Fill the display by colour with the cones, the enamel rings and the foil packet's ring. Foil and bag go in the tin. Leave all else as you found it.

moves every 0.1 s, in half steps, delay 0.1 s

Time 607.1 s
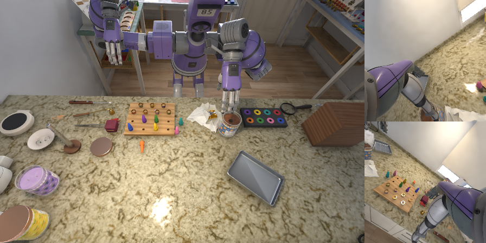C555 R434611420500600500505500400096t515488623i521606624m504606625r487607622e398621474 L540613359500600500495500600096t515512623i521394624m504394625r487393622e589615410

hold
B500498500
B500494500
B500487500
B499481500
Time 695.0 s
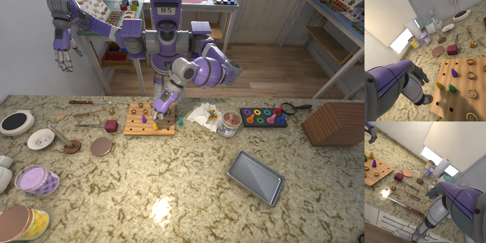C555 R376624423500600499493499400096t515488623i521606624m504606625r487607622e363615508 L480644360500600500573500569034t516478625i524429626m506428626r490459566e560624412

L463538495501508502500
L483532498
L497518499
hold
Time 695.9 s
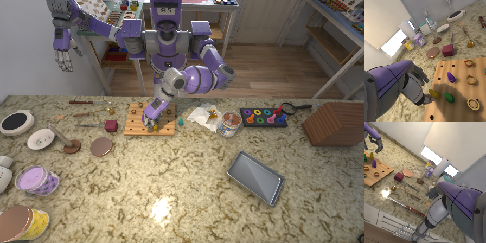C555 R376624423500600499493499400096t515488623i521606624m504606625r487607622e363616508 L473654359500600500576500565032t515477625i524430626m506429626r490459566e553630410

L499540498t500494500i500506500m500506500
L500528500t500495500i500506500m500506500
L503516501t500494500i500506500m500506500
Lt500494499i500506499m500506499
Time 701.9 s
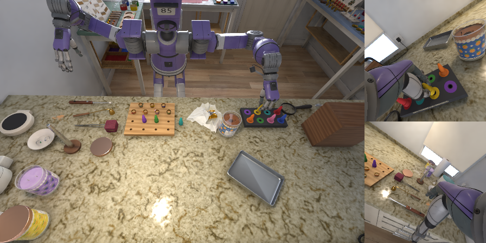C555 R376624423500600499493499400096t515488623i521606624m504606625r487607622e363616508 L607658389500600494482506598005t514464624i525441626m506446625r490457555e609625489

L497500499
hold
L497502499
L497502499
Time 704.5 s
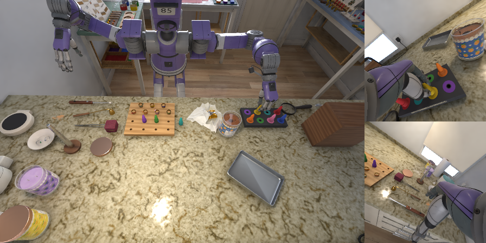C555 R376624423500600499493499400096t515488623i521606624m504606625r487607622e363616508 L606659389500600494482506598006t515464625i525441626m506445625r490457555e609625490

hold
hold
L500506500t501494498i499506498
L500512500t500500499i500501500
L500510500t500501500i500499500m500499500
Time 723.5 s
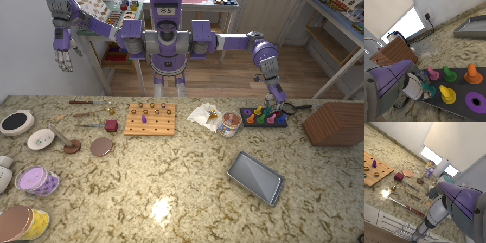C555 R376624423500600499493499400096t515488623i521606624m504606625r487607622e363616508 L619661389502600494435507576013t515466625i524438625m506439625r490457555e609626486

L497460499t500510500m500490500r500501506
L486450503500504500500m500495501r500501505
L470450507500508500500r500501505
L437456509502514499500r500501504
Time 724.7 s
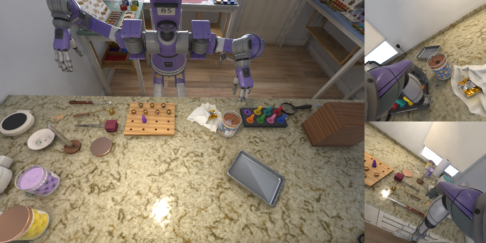C555 R376624423500600499493499400096t515488623i521606624m504606625r487607622e363615508 L568643393500600494476506597034t515477625i523428625m506428626r490460566e608628473

L368496491503542501500e471510402
L363496485503544501500e458508391
L360498480503544501500e444502387
L364500479503542501500
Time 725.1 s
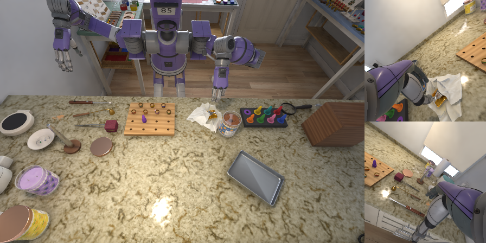C555 R376624423500600499493499400096t515488623i521606624m504606625r487607622e363615508 L539642391499600496506504600034t515477625i523428625m506428626r490460566e602630451

L368500482503542501500
L365504481502544499500
L370508477500540500500
L370508474500540500500
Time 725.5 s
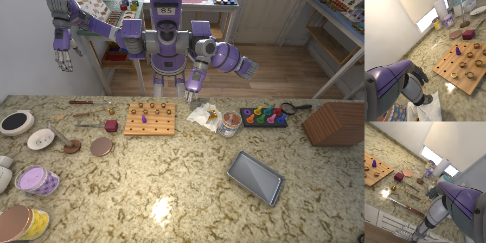C555 R376624423500600499493499400096t515488623i521606624m504606625r487607622e363615508 L510643387499600499537501593034t515477625i523428625m506428626r490460566e587630430

L375508474500538500500e412500436
L375510469500536500500e409496444
L379512465500534500500e409500453
L383514463501530502500e407502461
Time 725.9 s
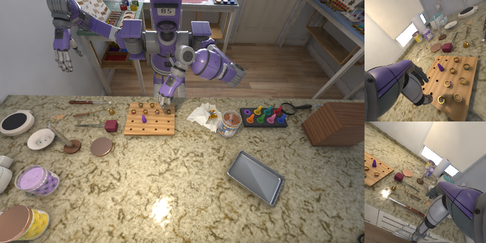C555 R376624423500600499493499400096t515488623i521606624m504606625r487607622e363616508 L483644381500600500561500579034t515477625i523428625m506428626r490460566e567630415

L390518464499526503500
L408522468498520501500
L430526471498514501500
L462524480498508501500
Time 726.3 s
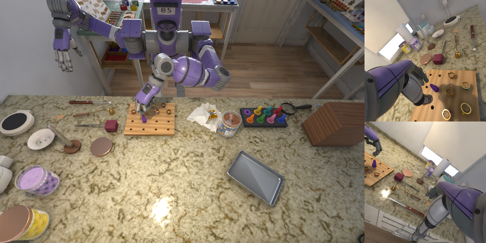C555 R376624423500600499493499400096t515488623i521606624m504606625r487607622e363615508 L462648374501600500574499567034t515477625i523428625m506428626r490460566e548630408

L484522488
L497514495498502501500
hold
hold
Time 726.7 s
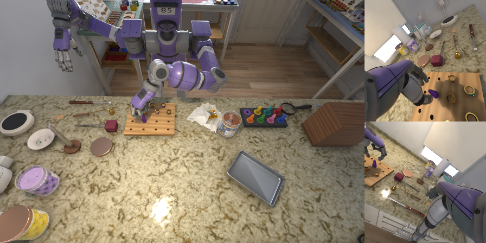C555 R376624423500600499493499400096t515488623i521606624m504606625r487607622e363615508 L458652372500600500576500565034t515477625i523428625m506428626r490460566e543632407

hold
L501520497t500495500i500505500m500506500
L501540497
L501546497t500495500i500505500m500506500
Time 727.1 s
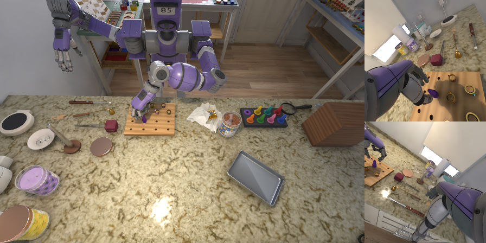C555 R376624423500600499493499400096t515488623i521606624m504606625r487607622e363615508 L458655372500600500576500565030t515475625i523431625m506431626r490460566e543634408

L501538497t500495500i500505500m500506500
L500526500t500495500i500505500m500506500
L500516500i500505500m500506500
L502508499t500495500i500505500m500506500
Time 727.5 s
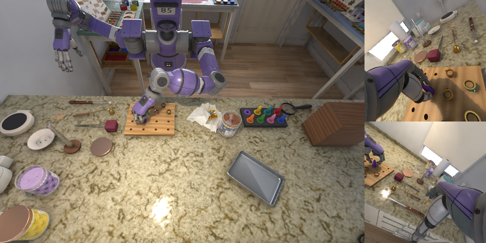C555 R376624423500600499493499400096t515488623i521606624m504606625r487607622e363615508 L458662371500600500576500565017t515469625i523437625m506439626r490460566e544638408

L502504499t500495500i500505500m500506500
Lt500495500i500505500m500506500
Lt500498500i500501500m500502499
Lt500494498i500502499m500503498r500500499
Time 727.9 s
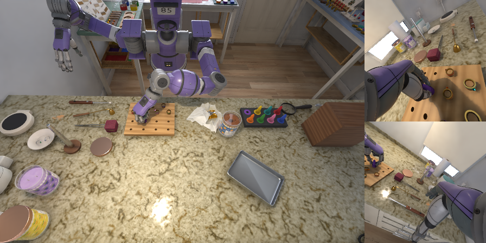C555 R376624423500600499493499400096t515488623i521606624m504606625r487607622e363615508 L458663371500600499576500565010t515467625i524441626m506443627r490460566e545639408

Lt501489496i499504498m500505496r500500497
Lt501487496i499505498m500506497
Lm500507496r500500497
L500496500t501489496r500500497
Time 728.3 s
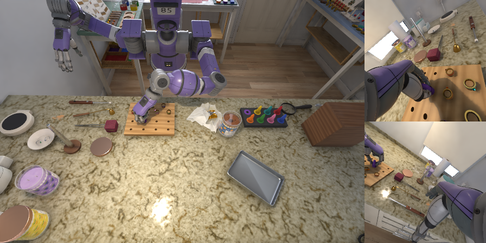C555 R376624423500600499493499400096t515488623i521606624m504606625r487607622e363615508 L458663371500600499576500565009t515465624i524441625m506442626r490459563e545639408

L501480502i499506498
L505460504500498500500r500500497e503472496
L522448511500490500500
L546444518500484500500t501490497r500499497
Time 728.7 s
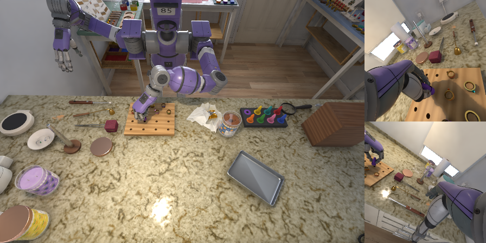C555 R376624423500600499493499400096t515488623i521606624m504606625r487607622e363615508 L459657372500600499575500566007t515464624i524441626m506445624r490459560e545636408

L578446531500476500500m500503499r500499497
L604454542502468499500
L622470542502462499500
L629482538502458499500r500499499e600490544
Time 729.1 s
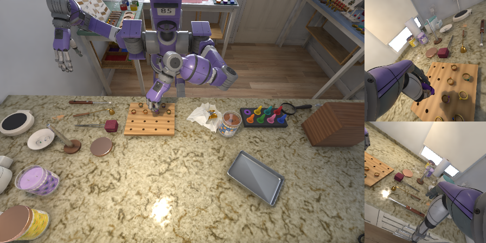C555 R376624423500600499493499400096t515488623i521606624m504606625r487607622e363616508 L477647379500600499561501579007t515464624i524441626m506445625r490458557e556631411

L631490532502454499500e598490552
L631490530502452499500e592492558
L627494530502452499500e582496560
L627498530502452499500e580494569
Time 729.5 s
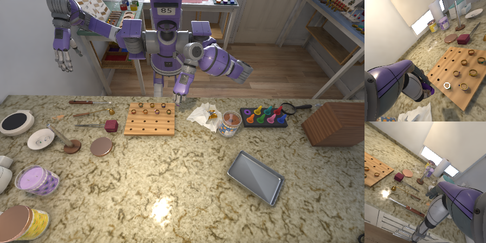C555 R376624423500600499493499400096t515488623i521606624m504606625r487607622e363615508 L504644385499600499531501595007t515464624i524441626m506445625r490457556e577630421

L623498527502452499500
L623500523502454499500
L626502519502452499500
L627502514502452499500
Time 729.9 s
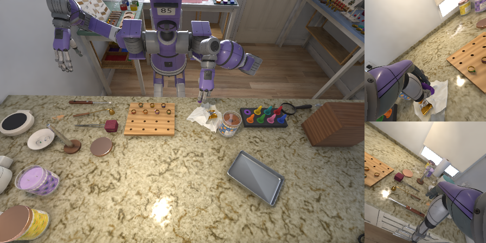C555 R376624423500600499493499400096t515488623i521606624m504606625r487607622e363616508 L530644391499600499497501600007t515464624i524441626m506445625r490457556e593629437

L628502511502452499500t502490497i498507497r500499500
L630504506501454497500
L632504497501456497500
L634500492500458500500
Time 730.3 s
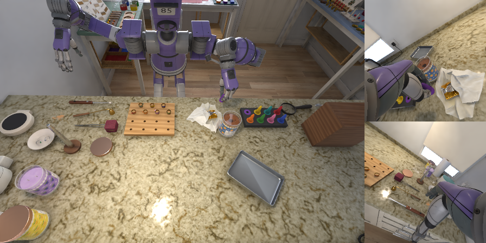C555 R376624423500600499493499400096t515488623i521606624m504606625r487607622e363616508 L558645392500600500464500593007t515464624i524440625m506445625r490457556e603629455

L628502489500462500500
L611506486499470498500
L594510484501476497500
L575512483499482498500
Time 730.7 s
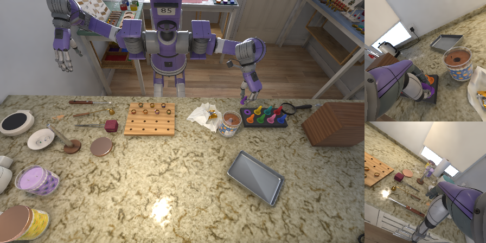C555 R376624423500600499493499400096t515488623i521606624m504606625r487607622e363616508 L584646390499600500441500581007t515464624i524440625m506445625r490457556e607629467

L547514486499488498500
L521516493
L508510498t502492498i499507498m500501500
L502504499t501494498i499506498m500500501
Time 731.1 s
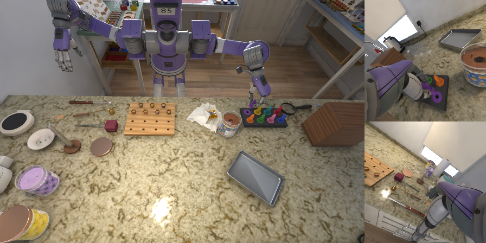C555 R376624423500600499493499400096t515488623i521606624m504606625r487607622e363616508 L593649388500600500435500576007t515464624i524440625m506445625r490457556e608629469

hold
Lm500501500
L498502501
L499514503499500498500
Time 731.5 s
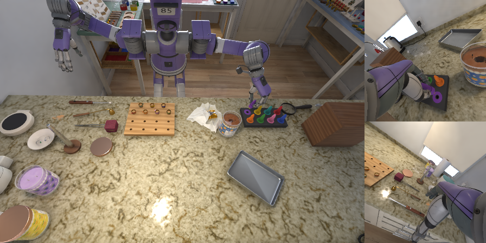C555 R376624423500600499493499400096t515488623i521606624m504606625r487607622e363616508 L593649388500600500435500576007t515465624i524440625m506445625r490457556e608629470

L499528507498498496500
L499534507495500496500
L501532506
L502526504499500498500
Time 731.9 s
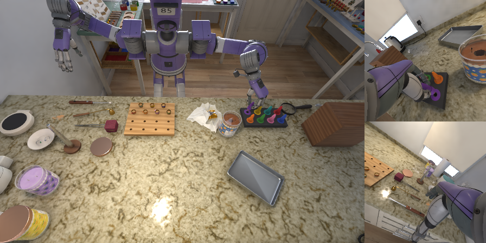C555 R376624423500600499493499400096t515488623i521606624m504606625r487607622e363616508 L593655389503600498435503576007t515465624i524440625m506445625r490457556e608629473

L501520502
L501516502
L501514502
hold
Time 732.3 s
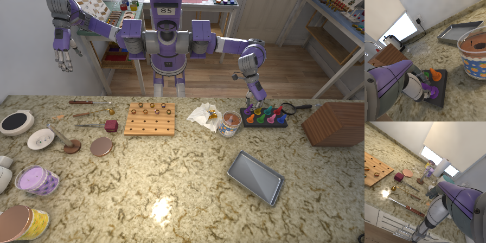C555 R376624423500600499493499400096t515488623i521606624m504606625r487607622e363616508 L593659389503600498435504576007t515465624i524440625m506445625r490457556e609629475

L498506501500500500500
Lt502491498i499507498m500501499
Lt502490497m500502499
L500504500i498508498
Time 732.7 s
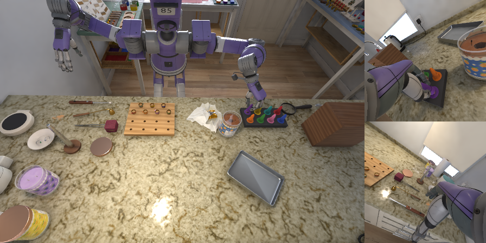C555 R376624423500600499493499400096t515488623i521606624m504606625r487607622e363616508 L593659389503600497435504576007t515464624i524440625m506445625r490457556e609629476

L500498500
L499492498
L501490497t501493498m500502499
L501490497t501494499i499507498m500501500
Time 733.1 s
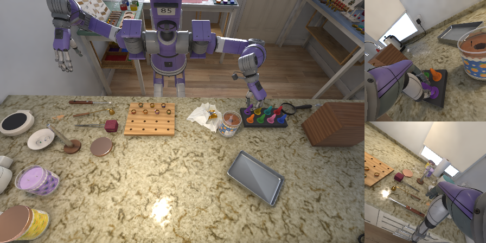C555 R376624423500600499493499400096t515488623i521606624m504606625r487607622e363616508 L593658389503600497435504576007t516464624i524440626m506445625r490457556e609629475

L499494498
hold
hold
hold
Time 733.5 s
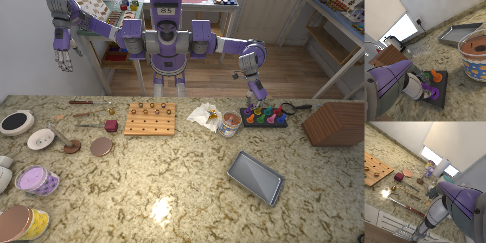C555 R376624423500600499493499400096t515488623i521606624m504606625r487607622e363616508 L593657389503600497435504576007t515465624i524441626m506445625r490457556e609629475

L500504500
L502508499
L500510500
L500510500
L500508500
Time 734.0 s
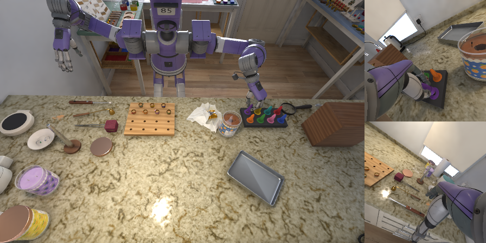C555 R376624423500600499493499400096t515488623i521606624m504606625r487607622e363616508 L593658389503600497435504576007t515465624i524441626m506445625r490457556e609630475

L500508500
hold
hold
hold
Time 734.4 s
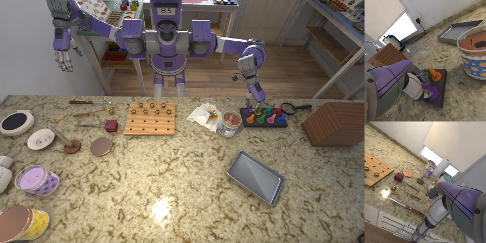C555 R376624423500600499493499400096t515488623i521606624m504606625r487607622e363616508 L593660389503600498435504576007t515465624i524441626m506445625r490457556e609630475

L501506502t501496499i499503499m499500500
L501512502t500499500i500501500m500501500
L500510500t500501500i500499500m500499500
L500504500t500502500i500498500m501498500
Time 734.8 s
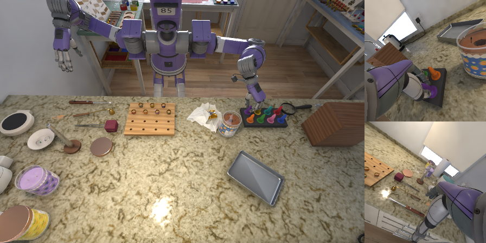C555 R376624423500600499493499400096t515488623i521606624m504606625r487607622e363616508 L593661389503600497435504576008t515466625i524440626m506445626r490457556e609630476

Lt500502500i500498500m500497500
L500496500t500503500i500497500m500496500
L500480500t500508500i500493500m500487500r500502504
L499460503t500512500i500488500m500483500r500501505
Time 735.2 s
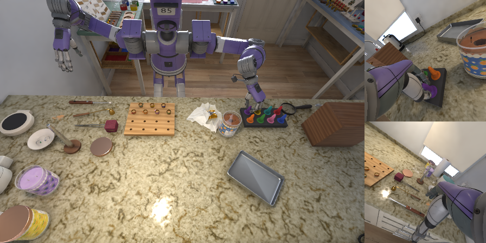C555 R376624423500600499493499400096t515488623i521606624m504606625r487607622e363616508 L593661389503600498435504576014t515469625i524437626m506441625r490457556e609630476

L489448506500504500500t500511500r500501505
L473444510500510500500r500501505e499490489
L442452515500518500500r500501504e499490485
L412462522500526500500r500502504e496494475
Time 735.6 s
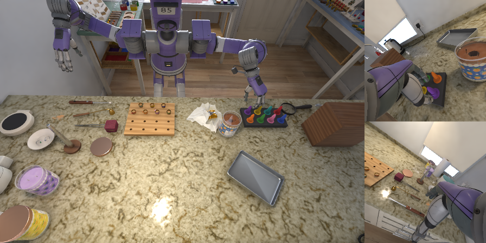C555 R376624423500600499493499400096t515488623i521606624m504606625r487607622e363615508 L589650391503600497439504579039t515480625i524426626m506426625r490459563e609629474

L389474525503532501500e495498462
L379478524503536501500
L370480520501542502500
L369484513501544502500
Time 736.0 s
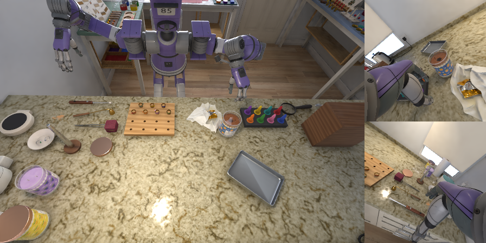C555 R376624423500600499493499400096t515488623i521606624m504606625r487607622e363616508 L565644396503600497460504591040t515481625i524426626m506425625r490460566e607628467

L370492508504546503500
L373498504504546503500e460498412
L379500499501546502500e457496419
L379502494501546502500e449498416
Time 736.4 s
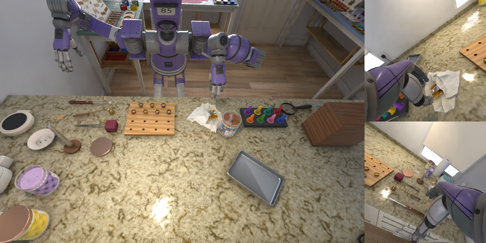C555 R376624423500600499493499400096t515488623i521606624m504606625r487607622e363615508 L538642397501600498492503600040t515481625i524426626m506425625r490460566e601628449

L379506490503546501500
L374506485503546501500
L374510481501546502500
L377512477501546502500
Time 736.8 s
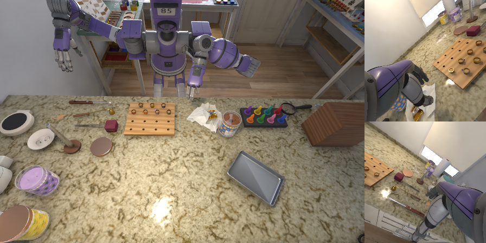C555 R376624423500600499493499400096t515488623i521606624m504606625r487607622e363616508 L512643395501600499525501597040t515481625i524426626m506425625r490460566e588628431

L379518474501544502500
L381522473501540502500e422512447
L392528472499534503500e426512458
L406534473498528501500
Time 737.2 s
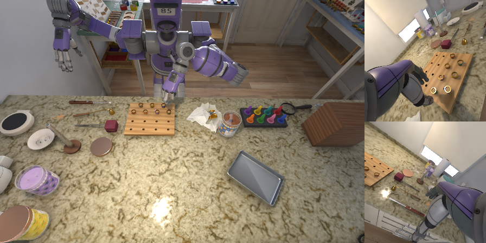C555 R376624423500600499493499400096t515488623i521606624m504606625r487607622e363616508 L487647390500600500553500585040t515481625i524426626m506425625r490460566e571630417

L431544478498522501500
L455546483501516502500
L480540488501510502500
L494530494498506501500
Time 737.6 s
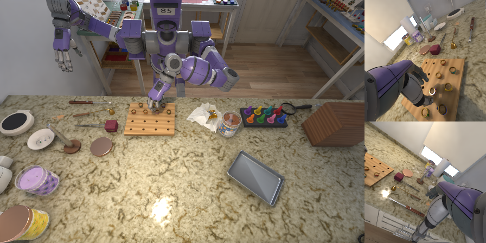C555 R376624423500600499493499400096t515488623i521606624m504606625r487607622e363616508 L473656386500600501566499575040t515481625i524426626m506425625r490460566e559635412

L501518497
hold
hold
hold
L499514498t500493500i499508500m500506500
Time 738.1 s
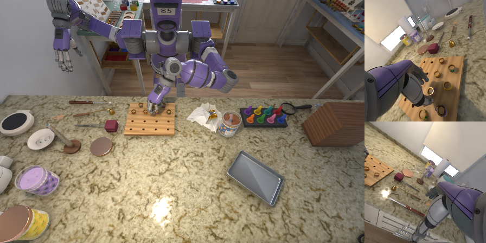C555 R376624423500600499493499400096t515488623i521606624m504606625r487607622e363616508 L473659385500600500567500574040t515481625i524426626m506425625r490460566e560638412

L497528499t500488500i499514500m500511500
L497530499t500487500i500515499m500512500
L499524498t500488500i500508499m500512500
L501516497t500495500i500505500m500505500
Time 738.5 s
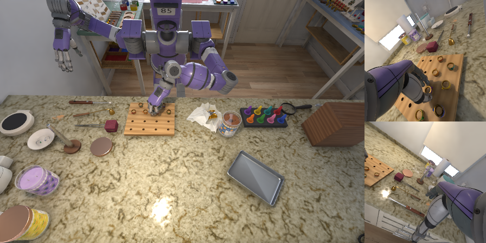C555 R376624423500600499493499400096t515488623i521606624m504606625r487607622e363616508 L472663385500600500567500574020t515471625i524438626m506435625r490460566e560640413

L501510497t500498499i500502500m500501500
Lt500493497i499504498m500501498
Lt501488496i499506498m500503498r500500497
Lt501486496i499506498m500504498
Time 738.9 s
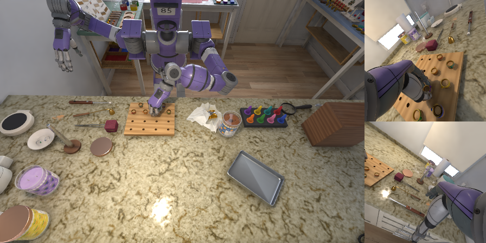C555 R376624423500600499493499400096t515488623i521606624m504606625r487607622e363616508 L472665385500600500567500574016t515470625i524440626m506438626r490460566e560642413

Lm500505498r500500497
Li498507498r500500497
hold
Lr500500497
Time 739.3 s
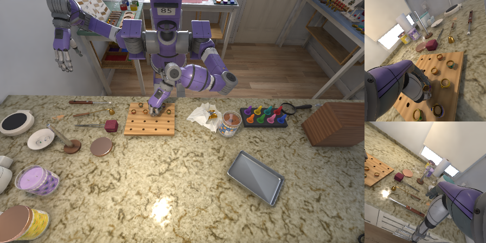C555 R376624423500600499493499400096t515488623i521606624m504606625r487607622e363616508 L473665385500600500567500574014t515468624i524440626m507438625r490460562e560642413

hold
L502498499r500499497
L502482499
L506462499500496500500
